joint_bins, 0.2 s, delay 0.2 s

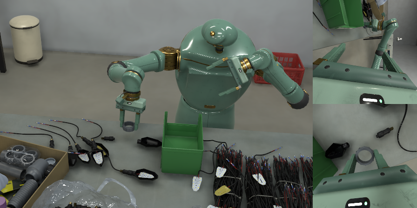R joints 126 51 -70 78 129 -132 88, 709 -379 820, 20 -5 -98, -24 -97 0, 51. L joints 117 22 -43 105 117 -86 94, 589 -40 986, 20 -87 -46, -35 -50 79, 110. Torso joints 5. Camera 2140 -228 1875, -84 -3 -55, -6 100 4

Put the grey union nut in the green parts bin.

147 110 120 112 146 116 131 96 128 128 128 128 128 128 128 255 128
